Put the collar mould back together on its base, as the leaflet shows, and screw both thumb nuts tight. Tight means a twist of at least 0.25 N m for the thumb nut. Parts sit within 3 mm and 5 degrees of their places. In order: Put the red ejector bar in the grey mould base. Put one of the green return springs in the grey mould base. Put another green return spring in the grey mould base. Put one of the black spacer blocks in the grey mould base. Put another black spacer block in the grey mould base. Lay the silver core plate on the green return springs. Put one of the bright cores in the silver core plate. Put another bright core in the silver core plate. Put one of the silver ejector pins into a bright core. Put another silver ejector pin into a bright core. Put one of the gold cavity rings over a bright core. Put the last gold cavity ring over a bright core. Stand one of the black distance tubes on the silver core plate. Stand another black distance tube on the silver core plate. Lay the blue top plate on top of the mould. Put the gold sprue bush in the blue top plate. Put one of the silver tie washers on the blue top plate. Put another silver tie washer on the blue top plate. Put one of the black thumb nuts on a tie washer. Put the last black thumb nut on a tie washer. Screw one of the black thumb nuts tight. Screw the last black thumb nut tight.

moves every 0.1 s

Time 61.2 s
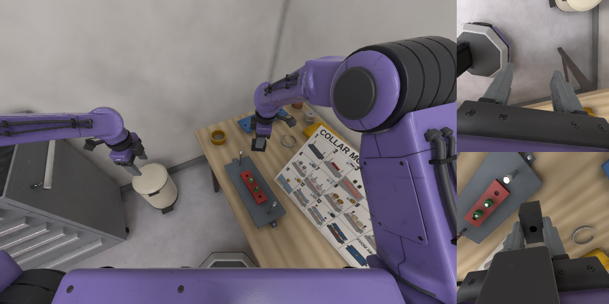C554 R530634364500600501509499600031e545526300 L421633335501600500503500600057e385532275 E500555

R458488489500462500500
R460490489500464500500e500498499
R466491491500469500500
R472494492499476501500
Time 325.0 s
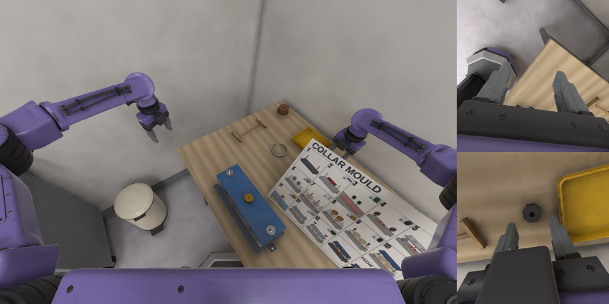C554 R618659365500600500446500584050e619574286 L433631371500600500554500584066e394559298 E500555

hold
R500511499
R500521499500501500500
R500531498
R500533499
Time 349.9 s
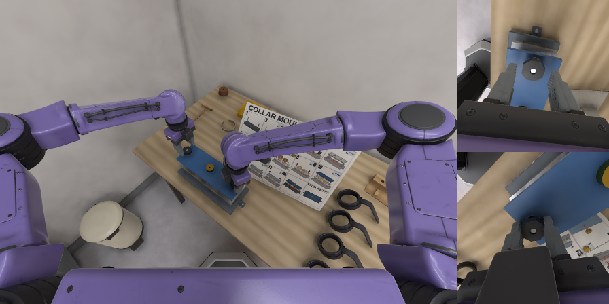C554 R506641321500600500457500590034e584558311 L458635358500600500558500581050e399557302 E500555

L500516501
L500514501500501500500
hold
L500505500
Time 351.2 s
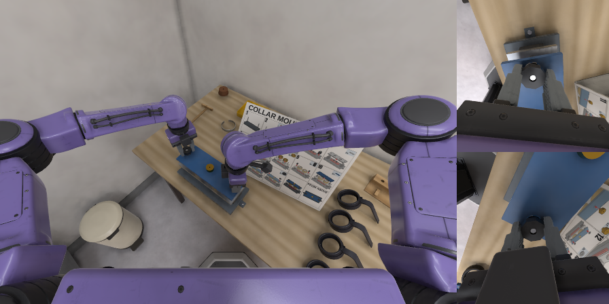C554 R506641321500600500500500600034e583554311 L458640358500600500589500546034e399562303 E500555

R500501500501561500500e492484499 L500500500500561500500e497514499
R500501500501564499500 L500500500500563500500
R500501500500564499500e490481498 L500500500500564500500
R500501500500564499500 L500500500500564500500
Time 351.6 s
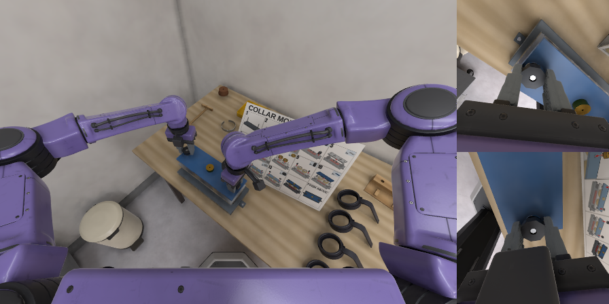C554 R506641321500600500566500575034e580549310 L458641358500600500597500476034e398566302 E500555

R500501500500564499500e487481497 L500500500500564500500e498513499
R500501500500560499500 L500500500500560500500
R500501500500543499500 L500500500500543500500
R500501500500524499500 L500500500500524500500
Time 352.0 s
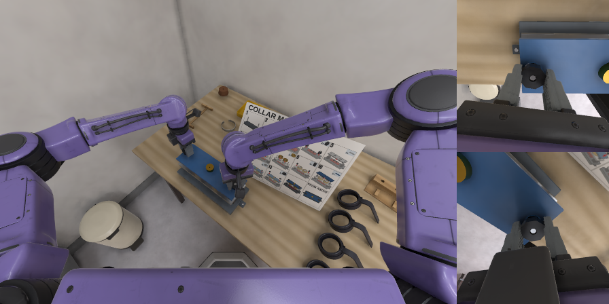C554 R506641321500600500597500526034e576542309 L458640358500600500567500426034e398569302 E500555

hold
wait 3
R500500500500500500500
hold
hold
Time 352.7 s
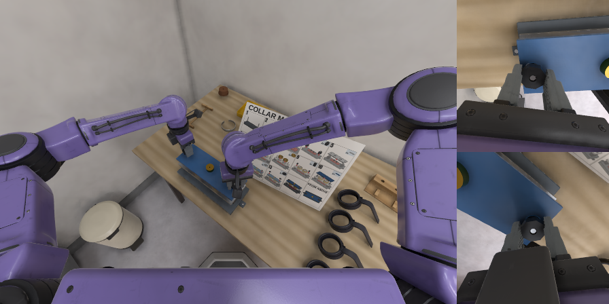C554 R506641321500600500598500517034e576541309 L458640358500600500562500421034e398569302 E500555

hold
R500500500500493499516 L500500500500493500516
R500501500500484499500 L500500500500484500500
R500501500500471500500e504511503 L500500500500466500500
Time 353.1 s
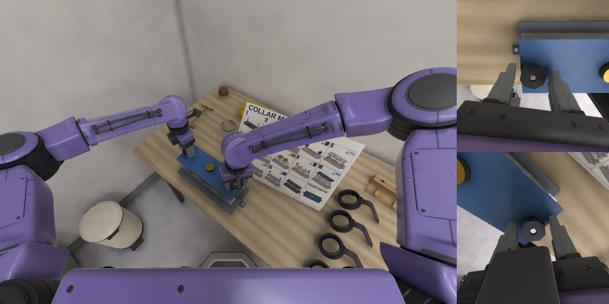C554 R506641321501600500596499527050e576541309 L458640358500600500569500428050e398569302 E500555

R500500500500459500500 L500500500500451500500
R500500500500452500500e512516503 L501500500500440500500e503490503
R500500500500448500500 L501500500500435501500
R500500499500448500500e511519503 L500500500500434501500e503490502
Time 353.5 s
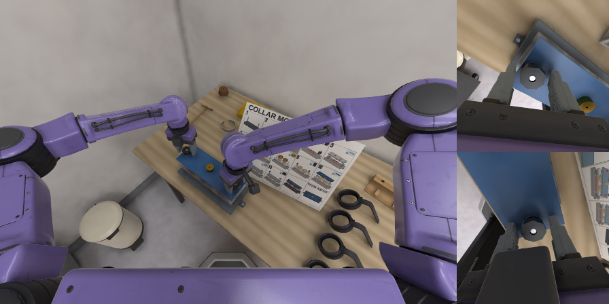C554 R506641321500600500569500573050e579546310 L458641358500600500599500487050e398566302 E500555

R500500500500448500500 L500499500500434500500
R500500500500448500500e510518502 L500499500500434500500
R500500500500448500500 L500500500500434500500
R500500500500448500500e508517501 L500500500500434500500e503488501
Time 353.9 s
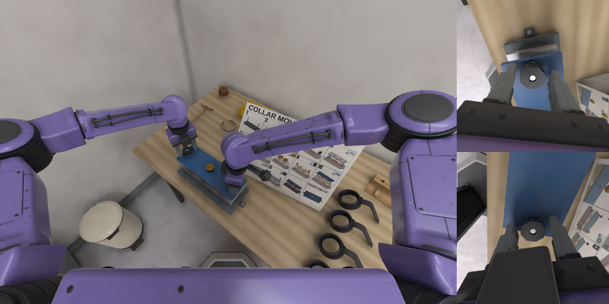C554 R506641321500600500523500597050e582552311 L458640358500600500586500551050e400561303 E500555

R500500500500448500500 L500500500500434500500
R500500500500448500500e507517501 L500500499500434500500
R500500500500447500500 L500500500500434500500e505487501
R500500500500447500500 L500500500500434500500
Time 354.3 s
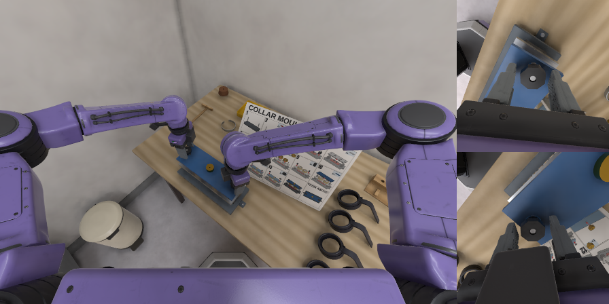C554 R506641321500600500464500593050e584557311 L458641358500600500528500596050e401557303 E500555

R500500500501447500500 L500499500500434500500
R500500500501448500500e505514500 L500499500499434500500e508485501
R500500499500448500500 L500500499499434500500
R500500499500448500500 L500500500500434500500e508487501
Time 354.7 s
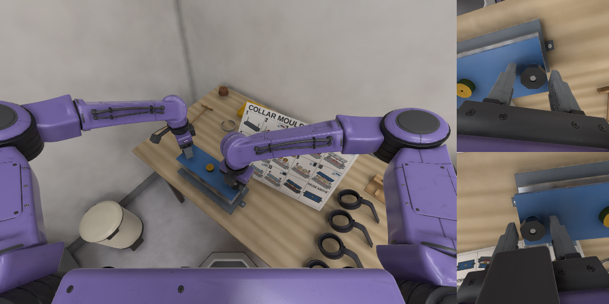C554 R506641321500600500413500549050e586561311 L458640358500600499446501584050e404552303 E500555

R500500500500448500500e506515499 L500500500500434500500
R500500500500448500500 L500500500500434500500
R500500500500451500500 L500500500500437500500
R500500500500464500500 L500499500500455500500
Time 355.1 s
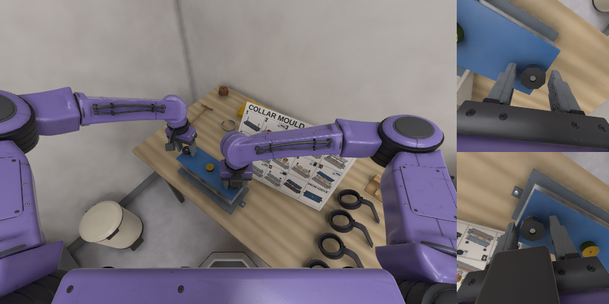C554 R506640321500600500400500493050e587566311 L458640358500600500403500525050e407546304 E500555

R501500500500484500460e502507500 L500499500500479500460
R500500500500515500460 L500500499500514500460e495506500
R500500500500542500464 L500500499500541500465
R500500500500560500500 L500500499500560500500
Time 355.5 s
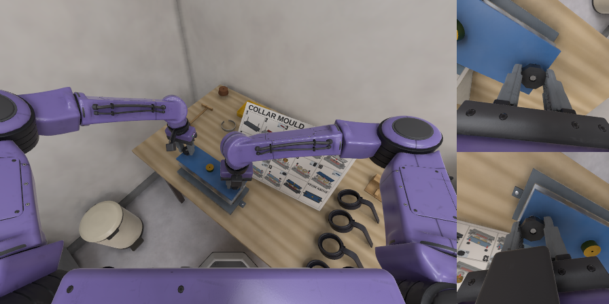C554 R506641321500600500400500510034e587566311 L458640358500600500408500538034e407546303 E500555

R500500500500567500500e496482501 L500500499500567500500e489518500
R500500500500569500500 L500500499500569500500
R500500500500569500500e495484500 L500500500500569500500e489519499
R500500500500568500500 L500500500500568500500
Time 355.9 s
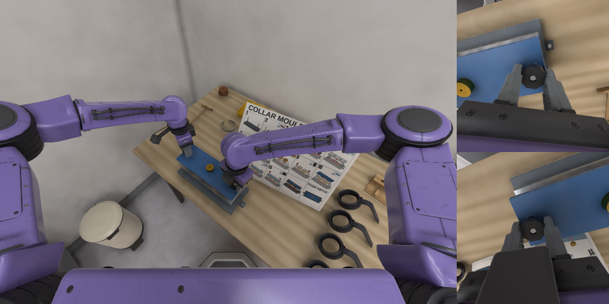C554 R506641321500600500429500571034e585560311 L458641358500600500453500588034e404552303 E500555

R500500500500568500500e493482500 L500500500500568500500e492518499
R500500500500568500500 L500500500500568500500
R500500500500569500500e492482499 L500500500500568500500e493516499
R499500500500569500500 L500500500500568500500
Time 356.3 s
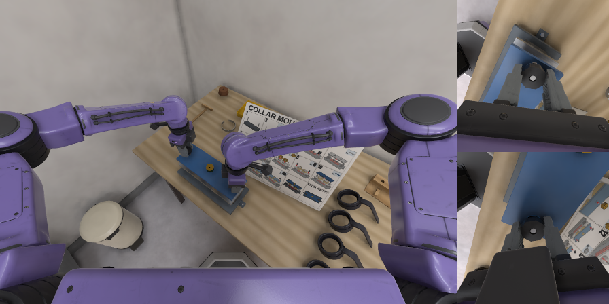C554 R506641321500600500510500600034e583554311 L458641358500600500538500593034e401557303 E500555

R499500500500569500500e490481498 L500500500500568500500e494516499
R500500500500568500500 L500500500500569500500
R500500500500568500500e489480497 L500500500500569500500
R500500500500568500500 L500500500500569500500
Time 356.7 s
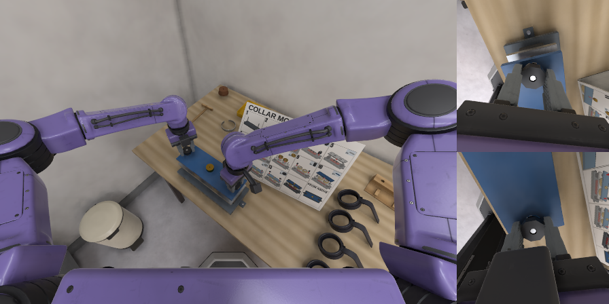C554 R506641321500600500577500564034e579547310 L458641358500600500592500538034e400562303 E500555

R500500500500568500500e486480496 L500500500500568500500e496514498
R500500500500568500500 L500500501500568500500
R500500500500568500500e484478494 L500500501500568500500
R500500500500569500500e482479494 L500500501500568500500e497513498
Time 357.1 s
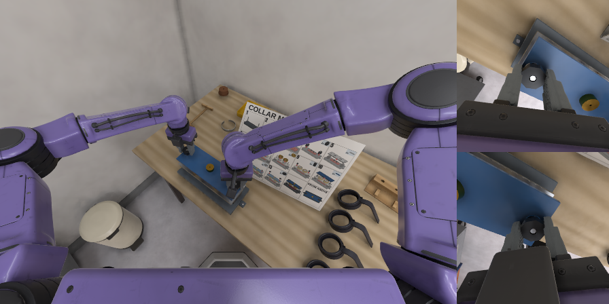C554 R506641321500600500600500491034e574539308 L458641358500600500592500462034e399566302 E500555

R500500500500565500500 L500500501500565500500
R500500500500547500500 L500500501500547500500
hold
hold
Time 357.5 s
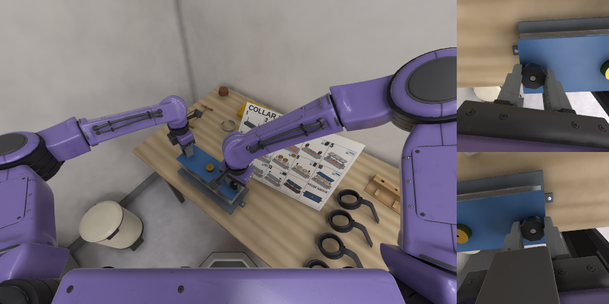C554 R506641321500600500583500444034e569533306 L458641358500600500563500422034e398569302 E500555

hold
hold
L500500500500500500500
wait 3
R500500500500493500516 L500500500500493500516
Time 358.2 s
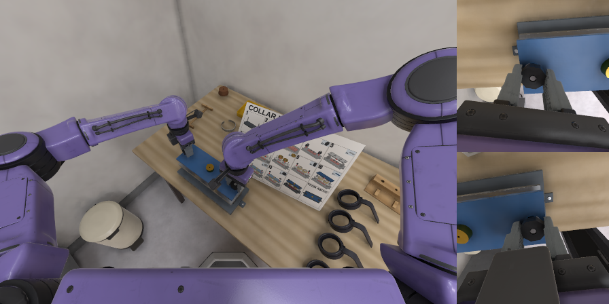C554 R506641321500600500582500443037e569533306 L458641358500600500562500421035e398569302 E500555

R500500500500484500500 L501500500500484500500
R500500500500467500500e510512505 L501500500500466500500
R500500500500451500500 L501500500500451500500
R500500500500440500500e517522507 L500500500500439500500e502490501
